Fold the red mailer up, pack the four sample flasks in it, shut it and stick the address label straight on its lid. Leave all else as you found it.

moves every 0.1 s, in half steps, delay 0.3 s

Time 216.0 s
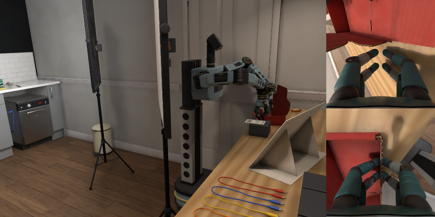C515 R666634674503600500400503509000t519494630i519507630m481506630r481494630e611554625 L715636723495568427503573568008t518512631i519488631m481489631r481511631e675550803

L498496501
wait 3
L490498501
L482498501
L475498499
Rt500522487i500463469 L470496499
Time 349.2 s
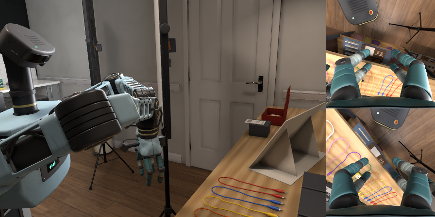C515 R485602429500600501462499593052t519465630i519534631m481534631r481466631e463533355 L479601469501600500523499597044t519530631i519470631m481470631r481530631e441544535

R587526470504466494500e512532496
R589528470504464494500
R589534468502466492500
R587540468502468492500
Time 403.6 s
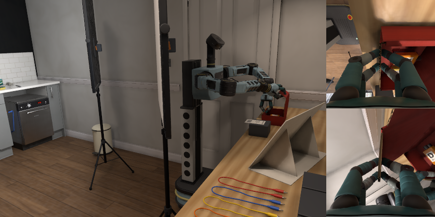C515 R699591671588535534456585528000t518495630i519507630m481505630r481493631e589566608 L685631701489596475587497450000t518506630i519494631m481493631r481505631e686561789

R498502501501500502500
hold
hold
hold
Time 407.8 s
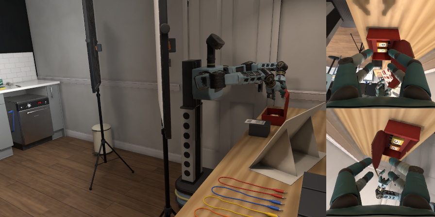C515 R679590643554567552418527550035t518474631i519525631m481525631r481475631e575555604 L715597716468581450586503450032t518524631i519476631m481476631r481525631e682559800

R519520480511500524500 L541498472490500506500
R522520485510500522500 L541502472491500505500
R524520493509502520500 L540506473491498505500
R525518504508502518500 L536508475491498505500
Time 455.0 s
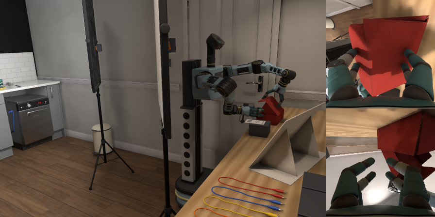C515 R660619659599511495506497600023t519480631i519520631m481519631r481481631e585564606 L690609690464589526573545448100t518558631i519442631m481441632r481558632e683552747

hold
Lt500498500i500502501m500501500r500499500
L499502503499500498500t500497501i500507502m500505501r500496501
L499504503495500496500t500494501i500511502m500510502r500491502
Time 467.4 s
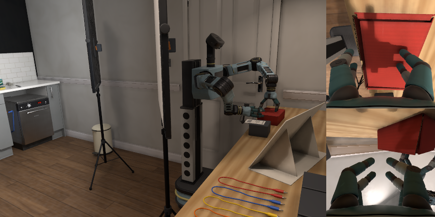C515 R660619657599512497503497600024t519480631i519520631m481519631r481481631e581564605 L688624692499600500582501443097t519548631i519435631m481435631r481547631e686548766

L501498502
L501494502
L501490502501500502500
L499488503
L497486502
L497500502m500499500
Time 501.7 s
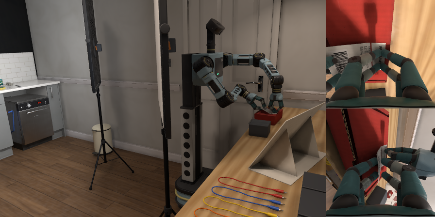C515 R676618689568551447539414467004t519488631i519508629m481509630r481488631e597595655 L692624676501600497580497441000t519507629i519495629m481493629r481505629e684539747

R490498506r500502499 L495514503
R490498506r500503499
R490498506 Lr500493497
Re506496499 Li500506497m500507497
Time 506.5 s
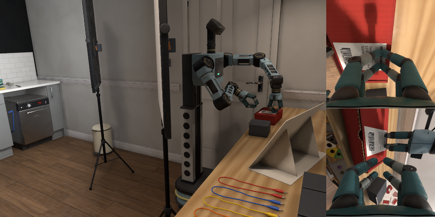C515 R659612684570552451541414469010t518486631i519513631m481514631r481486631e589596645 L691624677501600497580498441000t519507629i519495629m481493629r481505629e684538748

hold
L501506502
Lr500494497
hold
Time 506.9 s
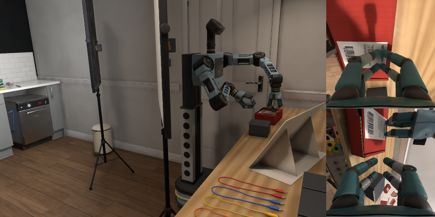C515 R652611677573551455542414471010t518486631i519513631m481514631r481486631e580592632 L691622677501600498580498441000t519507629i519495629m481493629r481506629e685537749

Lt500505502i500493502m500494502r500507502
R493498495 L493492504t500517502i500481502m500482502r500519502
R490498490500498500500 L490484510499500498500t500521501i500477502m500478501r500523501
R484498484 L486484520t500516500r500518500
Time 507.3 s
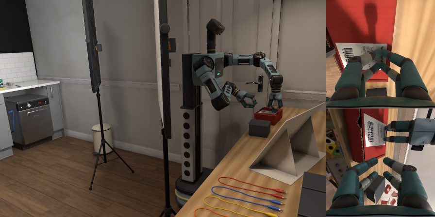C515 R655611680572552454542414471010t518486631i519513631m481514631r481486631e585594637 L691623677501600497580498441000t519508630i519494629m481493630r481506630e684538749

R478496478500496500500 L481488523
R475496473499496498500 L477494525
R473496469499494498500 L477500525
R472496468499494498500 L481506520
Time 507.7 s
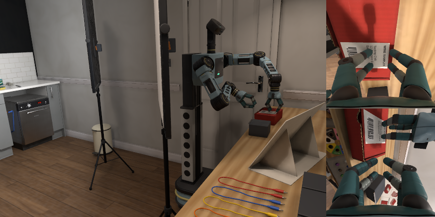C515 R653611678573552455543414471010t518486631i519513631m481514631r481486631e582593634 L689621680502600497580497441039t519528631i519473631m481472631r481528631e685535751

R469496467500494500500 L488510511
R470498469500496500500e467476459 L494512506
R474498471500496500500 L497512502
R478498474499496498500 L498512501
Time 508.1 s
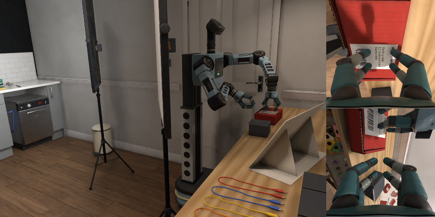C515 R649610673574551457543414473010t518486631i519513631m481514631r481486631e577592629 L686621683502600497580497441041t519529631i519471631m481471631r481529631e686535754

R482498476 L500512500
R486498483498498501500 L501510502
L499506503
hold
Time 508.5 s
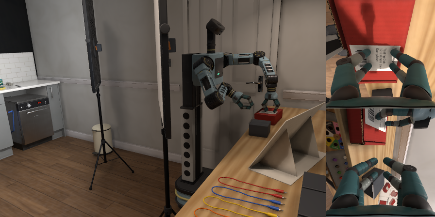C515 R644610668576551459543414474010t518486631i519513631m481514631r481486631e570587622 L686624683501600497580497441041t519529631i519471631m481471631r481529631e686536754

R500500500500500500500
hold
hold
Lt500501501r500500501
hold
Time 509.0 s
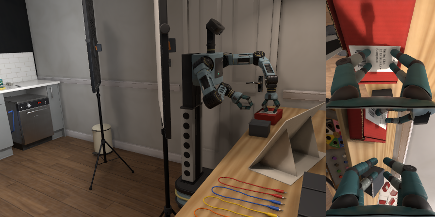C515 R643610666576551459544414474010t518486631i519513631m481514631r481486631e569586621 L686624683502600497580497441041t519529631i519471631m481471631r481529631e686536754

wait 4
R499500503
hold
hold
hold
L499508503500500500500t500502500
L499510503499500498500
L498512501498500497500
L498514501498500497500
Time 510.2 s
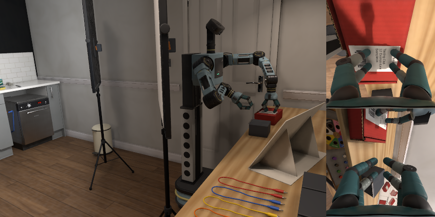C515 R643610667576551459544414474010t518486631i519513631m481514631r481486631e569586621 L686624683502600497580496441041t519528631i519471631m481471631r481529631e686536754

Lt500499500
Lm500500501
hold
hold
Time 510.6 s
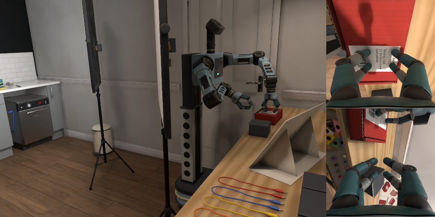C515 R643610667576551459544414474010t518486631i519513631m481514631r481486631e569586621 L686624683504600496580495441043t519530631i519471631m481471630r481529631e686536754

Lr500500499
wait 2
L500506500
L500498500499500498500i500499501
L498490501500500500500m500499502
L497484502
L485484511m500500501
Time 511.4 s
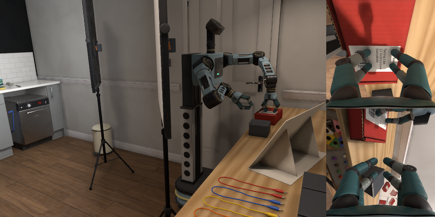C515 R643610667576551459544414474010t518486631i519513631m481514631r481486631e569586621 L686624683503600496580495440042t519529631i519471631m481471631r481529631e686536754

L473488520i500501500m500501500
L465494527m500501499
L465500527
L474506519
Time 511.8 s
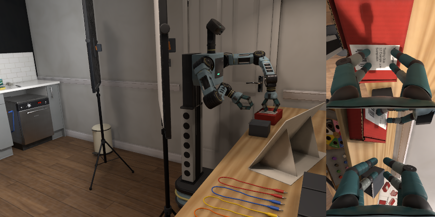C515 R644610666576551459544414474010t518486631i519513631m481514631r481486631e569586621 L686622683503600496580496440043t519529631i519470631m481470632r481529631e686535755

L485510511
L493514504
L497516502
L498518501
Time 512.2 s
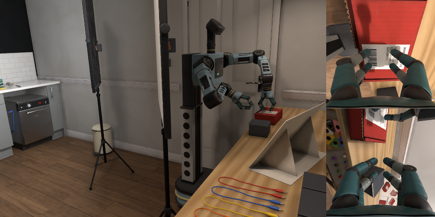C515 R643610667576551459544414474010t518486631i519513631m481514631r481486631e569586621 L680622687503600496580495441042t519529631i519471631m481471631r481529631e687533758

L498516501
hold
Li500499500
Lm500498501
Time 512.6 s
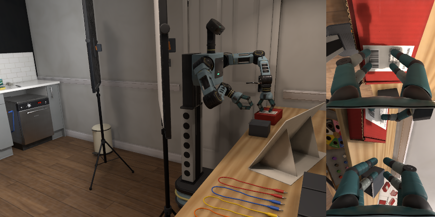C515 R643610667576551459544414474010t518486631i519513631m481514631r481486631e569586621 L680624688503600496580495440042t519529631i519471631m481472631r481529631e687535757

hold
Lm500498501
Li500499501
hold
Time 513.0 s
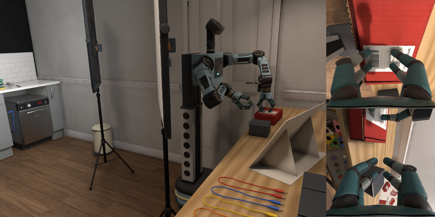C515 R643610667576551459544414474010t518486631i519513631m481514631r481486631e569586621 L680624688503600497580496440041t519529631i519472631m481472631r481529631e687535757

Lm500497501
hold
Li500498501
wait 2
L498504501
L499496503500500500500
L499488503502500499500m500496501
L497482502
L492484493i500500501m500499501
L486490487i500501500m500502500
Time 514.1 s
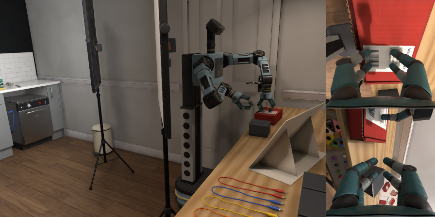C515 R643610666576551459544414474010t518486631i519513631m481514631r481486631e569586621 L680624688502600497580496440042t519529631i519471631m481471631r481529631e687535757

L483496482
L485498481i500501499m500502499
L490504487
L494508494
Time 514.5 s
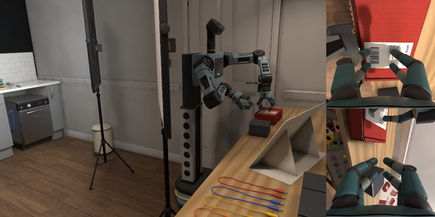C515 R643610667576551459544414474010t518486631i519513631m481514631r481486631e569586621 L679622687503600497580496440043t519529631i519470632m481469632r481529631e686534756

L497514499
L497518502
L498518501
L498516501
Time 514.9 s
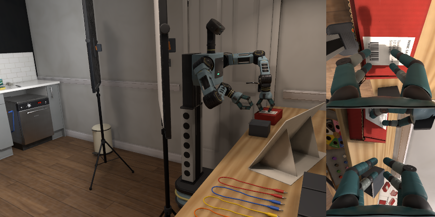C515 R643610666576551459544414474010t518486631i519513631m481514631r481486631e569586621 L677623684503600498580496440042t519529631i519471631m481471631r481529631e686534754

hold
Lr500500501
Lm500500501
hold
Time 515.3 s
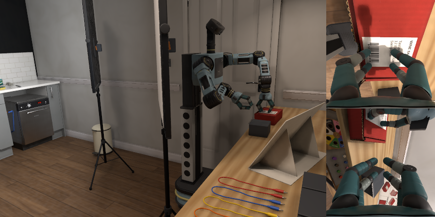C515 R643610667576551459544414474010t518486631i519513631m481514631r481486631e569586621 L677624684503600497580496440042t519529631i519471631m481471630r481529631e686535753

Lm500500501
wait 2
L498506501e498496492
L499498503
L498490501i500499501m500500502
L500484500i500500501
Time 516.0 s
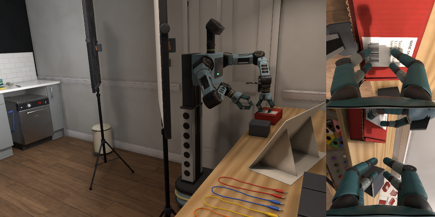C515 R643610667576551459544414474010t518486631i519513631m481514631r481486631e569586621 L677624684503600497580496440042t519529631i519471631m481471631r481529631e686535753

L511484491m500500501
R498498504 L523490484i500501500m500500499
L533496477
L534498476
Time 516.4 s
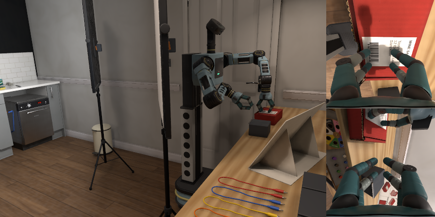C515 R643610666576551459544414474010t518486631i519513631m481514631r481486631e569586621 L677623684503600497580496440042t519529631i519471632m481471632r481529631e686534753

L527502482
L515506489
L505512497
L500516500
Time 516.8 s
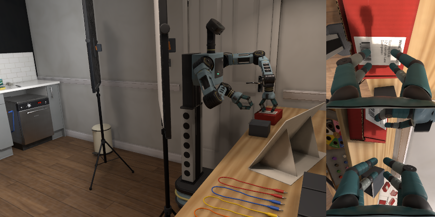C515 R643610667576551459544414474010t518486631i519513631m481514631r481486631e569586621 L683622680503600498580497440042t519529631i519471632m481471631r481529631e685535750

L499516503
L498514501
hold
Li500499500r500499500
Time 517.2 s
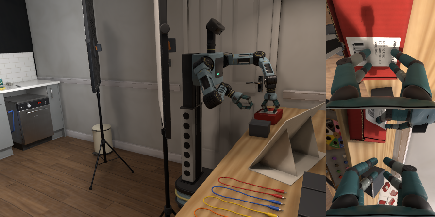C515 R643610667576551459544414474010t518486631i519513631m481514631r481486631e569586621 L684624679503600498580496440042t519529631i519471631m481471631r481529631e685536750

hold
L498514501
Li500499500
hold
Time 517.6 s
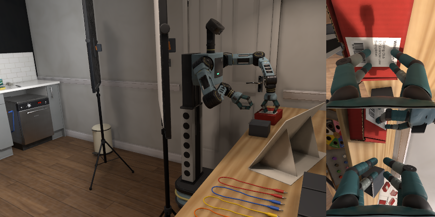C515 R643610667576551459544414474010t518486631i519513631m481514631r481486631e569586621 L684624679503600497580496440041t519529631i519471631m481471631r481529631e685537749

hold
L498498501m500500501
L497482502
L497466502
L498454504
L498464504
hold
